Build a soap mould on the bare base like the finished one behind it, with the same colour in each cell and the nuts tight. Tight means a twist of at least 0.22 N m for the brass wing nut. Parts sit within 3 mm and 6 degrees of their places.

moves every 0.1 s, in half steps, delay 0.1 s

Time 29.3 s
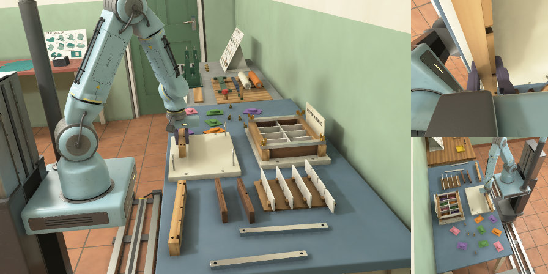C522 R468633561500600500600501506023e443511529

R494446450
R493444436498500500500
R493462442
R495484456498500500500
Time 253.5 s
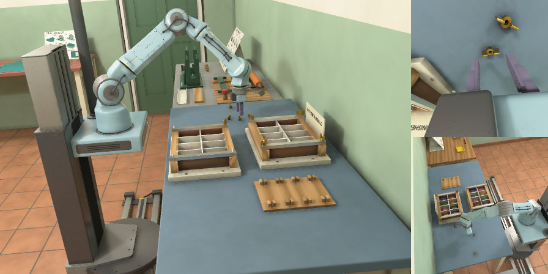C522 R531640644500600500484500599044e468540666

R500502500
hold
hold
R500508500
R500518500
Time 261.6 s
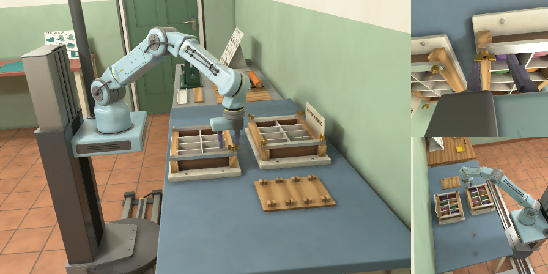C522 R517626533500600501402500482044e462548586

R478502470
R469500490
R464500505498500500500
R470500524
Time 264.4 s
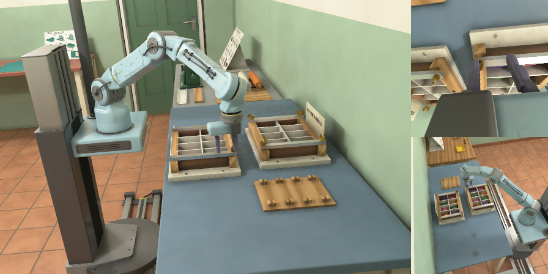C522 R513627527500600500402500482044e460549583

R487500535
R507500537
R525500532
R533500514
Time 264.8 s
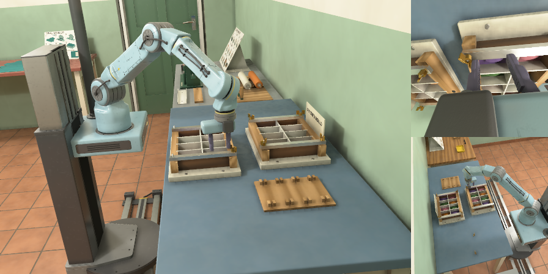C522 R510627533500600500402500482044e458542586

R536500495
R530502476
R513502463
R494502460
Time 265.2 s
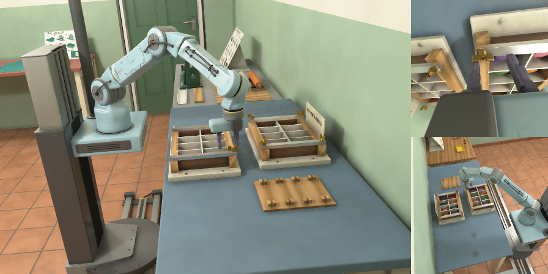C522 R516627533499600500402499482044e461548586

R477500468
R467500490
R462500505
R470498522
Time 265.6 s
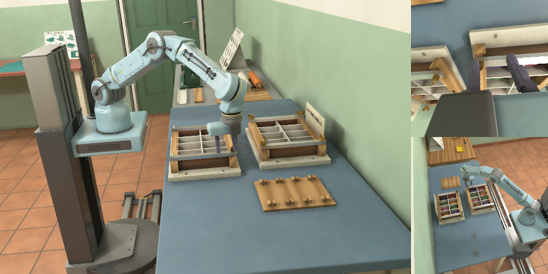C522 R513627527500600500402500482044e460548582

R489498537
R508500539
R523500532
R534500520
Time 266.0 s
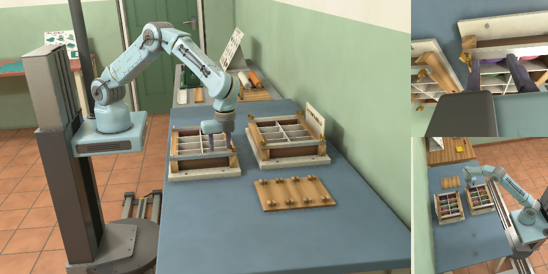C522 R510627533500600500402500482044e458542586

R538500509
R530502496
R513502485
R504500479
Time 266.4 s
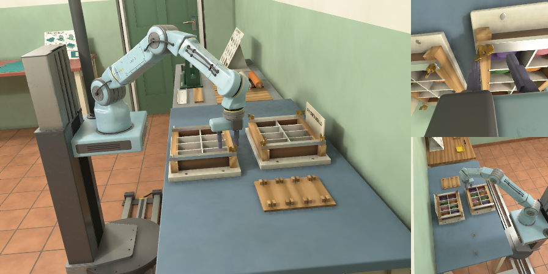C522 R517627535499600500402499482044e462546587

R501500475
R497500474
R495500474
hold
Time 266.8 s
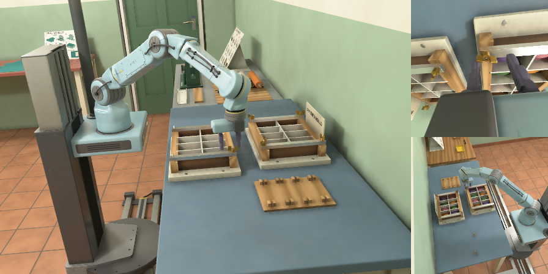C522 R517627533499600501402500482044e462549585

hold
hold
R498500488
R499498496
R500482502
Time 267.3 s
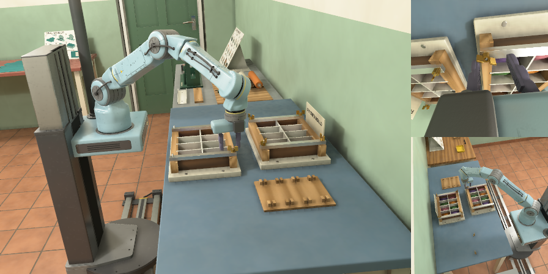C522 R517627533500600502402500482044e462549585

R500466512498498498500
R501468536498492500500
R501486567500486500500
R501496589500480500500
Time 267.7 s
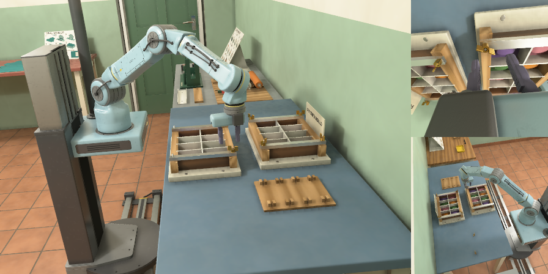C522 R518622538500600500403500478044e460542591

R500498604500476500500
R503500609500474500500
R502500614500474502500
R500498614500474502500
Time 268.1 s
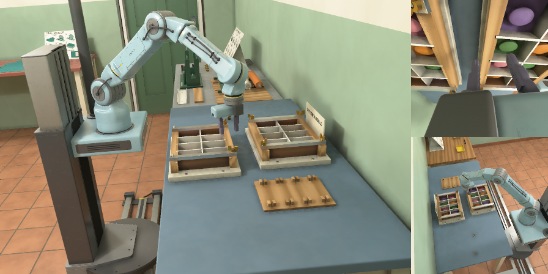C522 R518622558500600500407500462044e459533600

R503500616500474500500
R502500614500474500500
R500500612500474500500
R500500612500474502500
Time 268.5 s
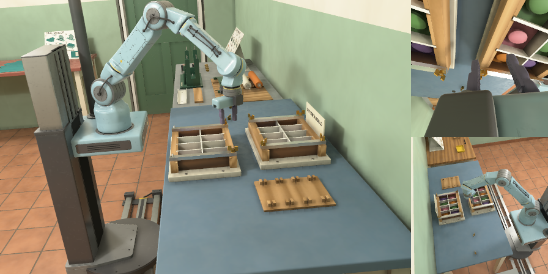C522 R518622583500600500417500445044e457526613

R502500614500476502500e492484542
R501500610500476500500e494486540
R499498610500474500500
R501498610500474500500
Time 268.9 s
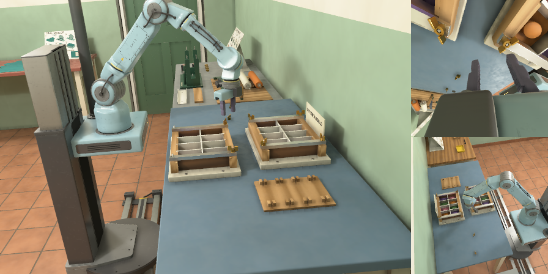C522 R519622608499600500429499430044e455522623

R503500609502474500500
R503500609502474502500
R501502610500476502500
R502514612500476500500
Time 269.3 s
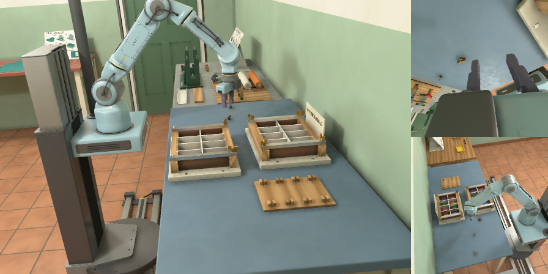C522 R519621633499600500444500417044e455521633

R502528604500476500500
R503548585500480500500
R502562561500486500500
R500562533500492500500
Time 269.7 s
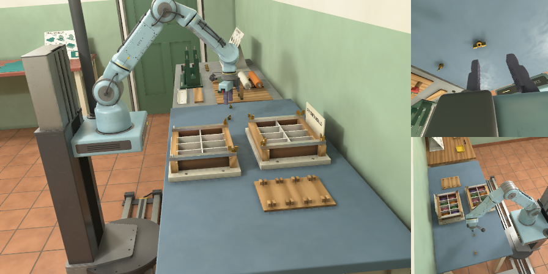C522 R520630657499600499461499408044e461526645

R498554513
R498536502
R500518500
R500506500
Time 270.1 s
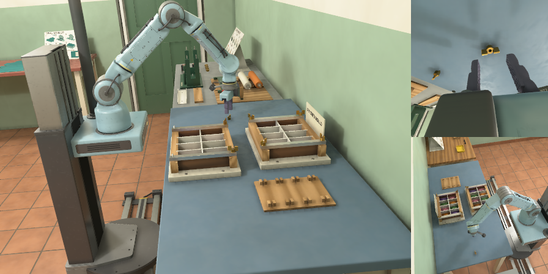C522 R520639660499600499463499407044e465530647

hold
hold
hold
R502508500502504500500
R502516500502508500500
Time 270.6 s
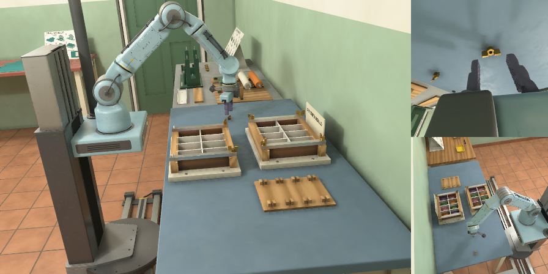C522 R520640660499600499463499407044e465530647

R501526496500508500500
R499530494
R499522496500502498500
R499508496
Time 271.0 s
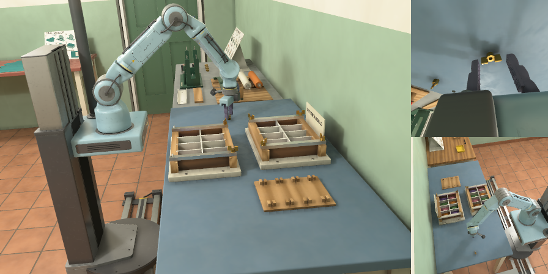C522 R520645659499600500458499409044e468533647

hold
hold
R500500500500500500460
R500500500500500500460
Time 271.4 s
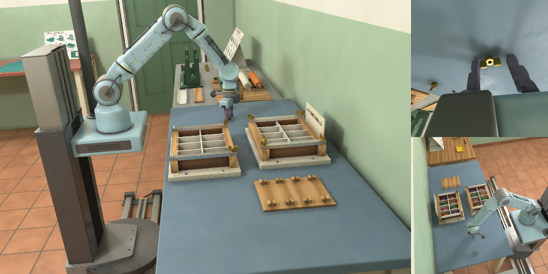C522 R520646658500600500458500409044e468533647

R500502500500500502460
hold
R500500500500500500500
hold
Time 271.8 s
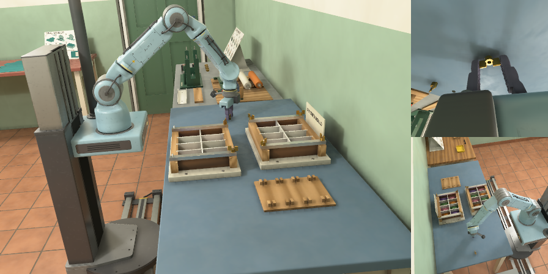C522 R520646658499600500458500409033e468534647

R500498500
R500486500
R500474500
R500468500
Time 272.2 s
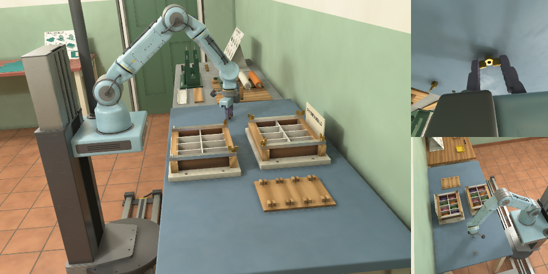C522 R520645658499600500458500409033e467533647

R500472500
R500486500
hold
hold
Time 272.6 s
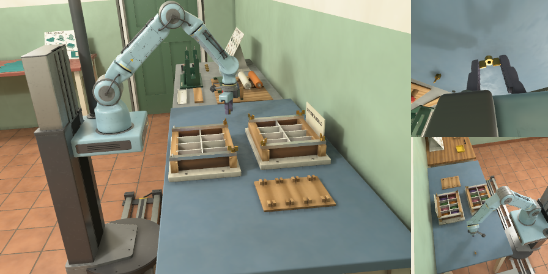C522 R520640658499600500458500409033e465530647

R492478489
R479454476
R461438459
R448436443
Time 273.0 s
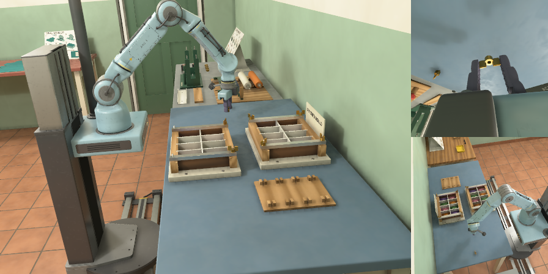C522 R516633655500600500458500409033e458523643

R437448431
R432468424
R432486422
R429494418
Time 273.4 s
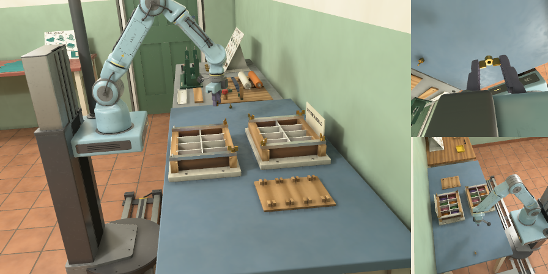C522 R504624642500600500458500409033e447515637

R429500420
R429500420
R427500419
R427500419
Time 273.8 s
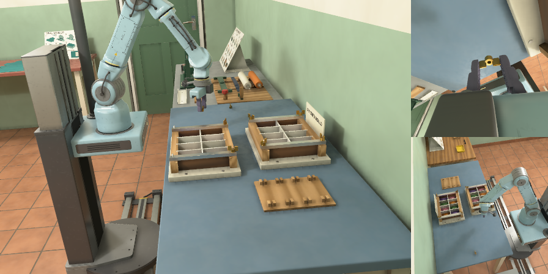C522 R489623624500600500458500409033e437509629

R432500422
R432500424
R437500429
R442498436
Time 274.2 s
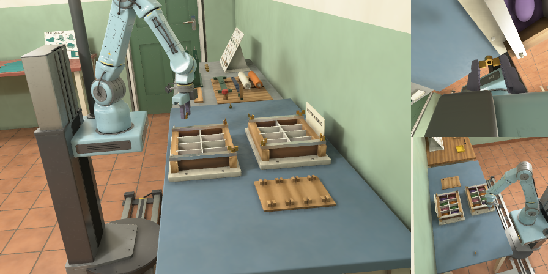C522 R473623606499600500458500409033e428506622

R460498455
R479500476
R494504491
R499504496
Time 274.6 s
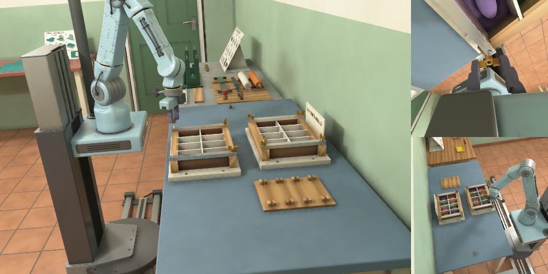C522 R463623596499600500458500409033e423505618

R500504498
R500504500
hold
hold
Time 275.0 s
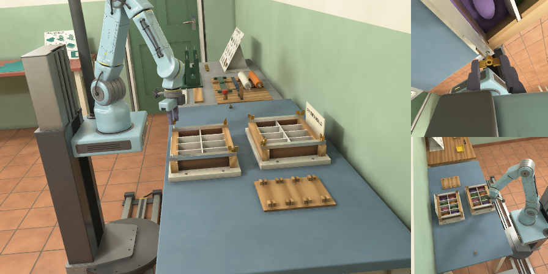C522 R463624596499600500458500409033e424505618

hold
R500504500
R500508500
R502512500
R502514500
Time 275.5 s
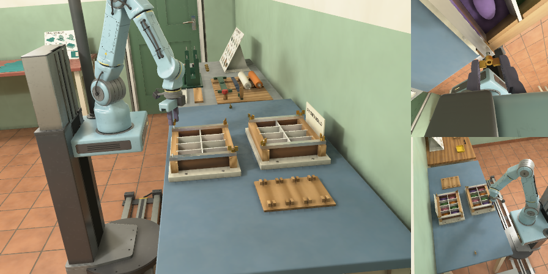C522 R463625596499600500458500409033e425506617

R500512500
R500510500
hold
hold
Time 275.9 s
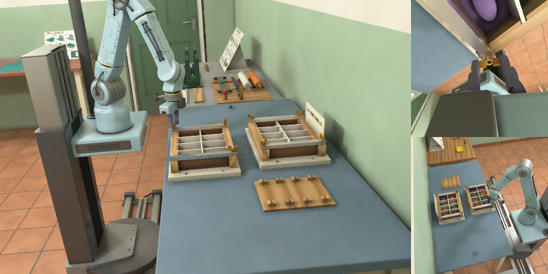C522 R463627596499600500458500409033e427507616

R502502502
R502502502500500500514
R502500502500500500511
R502500502
hold
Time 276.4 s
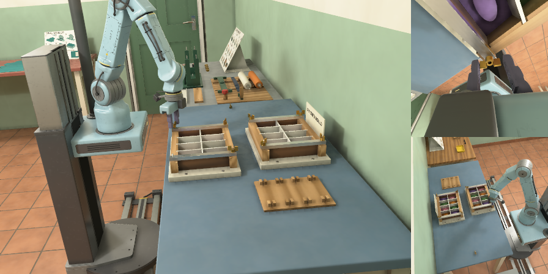C522 R464627596499600500458500409044e427507617

R498500502
R493498505
R485494509
R482494503
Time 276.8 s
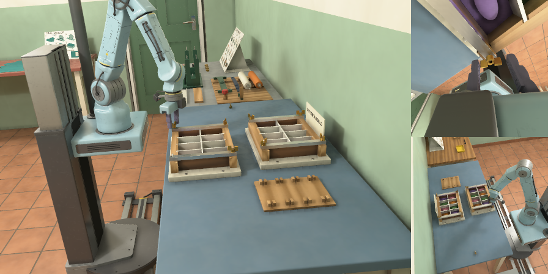C522 R463627596499600500458500409044e426506617

R485494497
R494498489
R503500485
R517500484
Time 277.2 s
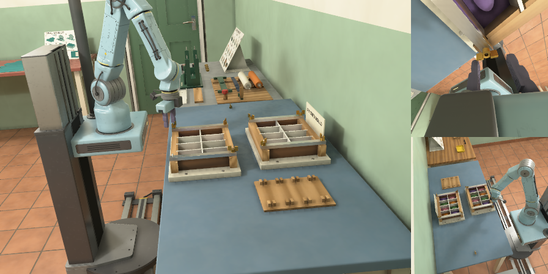C522 R460626596499600500458500409044e424505617

R531500480
R527500470
R511500465
R489500467
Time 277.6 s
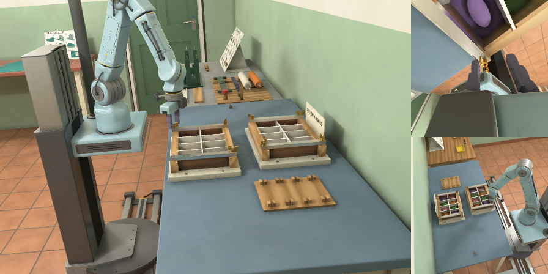C522 R465626592499600500458500409044e427507615

R475502474
R464500493
R462500512
R473500528
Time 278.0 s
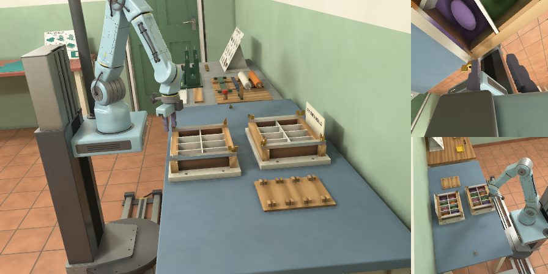C522 R461626587499600500458500409044e424507613

R489500537
R511500535
R525500526
R538500507e515508493
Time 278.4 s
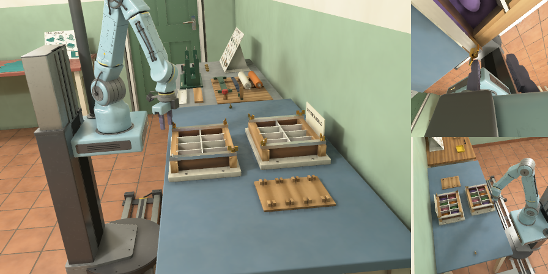C522 R458626593499600500457499410044e423505616

R538500488
R529500472
R511500465
R489500467
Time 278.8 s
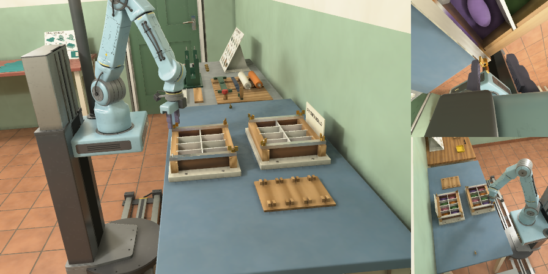C522 R465626592499600500458499409044e426507614

R474500472
R464500491
R462500512
R473502528
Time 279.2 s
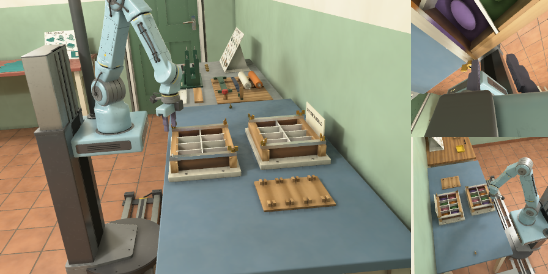C522 R460626587499600500458500409044e424507612

R489502535
R511502533
R525500526
R536500507
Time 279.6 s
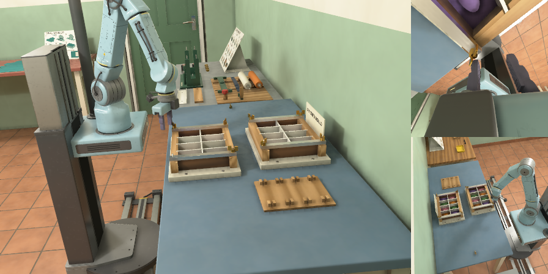C522 R458627593499600500457499409044e423506615

R538502488
R531500471
R513500465
R489500467
